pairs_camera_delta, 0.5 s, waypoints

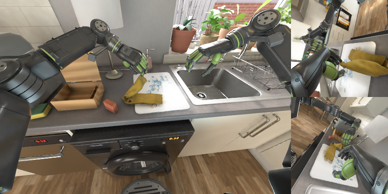R 222 -109 420, -26 71 66, -96 -23 -13, 52, tips 15 13 124, 21 80 125, 4 81 125, -13 81 122, -28 83 109. L -33 -118 482, 33 45 83, -83 -29 48, 25, tips 15 -27 124, 21 -67 125, 4 -67 125, -12 -67 122, -27 -70 109. Base. Head -6 42. Camera 385, 0 -74 -67

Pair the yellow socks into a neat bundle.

R: position x=+0 y=+0 z=+0 grip=-1 thumb thumb_x=+0 thumb_y=+0 thumb_z=+0 index index_x=+0 index_y=+0 index_z=+0 middle middle_x=+0 middle_y=+0 middle_z=+0 ring ring_x=+0 ring_y=-1 ring_z=+0 little little_x=+0 little_y=+0 little_z=+0 | L: position x=+63 y=+85 z=-13 rotation rx=-1.4 ry=-0.2 rz=-2.1 grip=-1 thumb thumb_x=+0 thumb_y=+0 thumb_z=+0 index index_x=+0 index_y=+0 index_z=+0 middle middle_x=+0 middle_y=+0 middle_z=-1 ring ring_x=+0 ring_y=+0 ring_z=+0 little little_x=+0 little_y=+0 little_z=+0 | base forward=+0 left=+0 turn_left=+0.0
